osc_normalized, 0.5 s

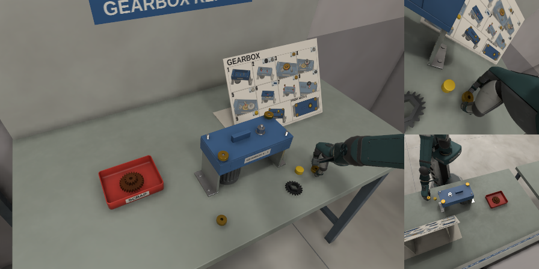R 284 -516 17, 0 0 -100, 37 -93 0, 14, tips 15 26 124, 15 66 126, 7 44 68. Base. Camera 369 170 699, 32 -65 -69, -88 -47 3

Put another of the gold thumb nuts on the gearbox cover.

[0.037, 0.013, 0.426, 0.000, 0.000, 0.014, 1.00, 0.000, 0.000, 0.000, 0.000, 0.000, 0.000, 0.001, 0.007, -0.031, 0.000, 0.000, 0.000]
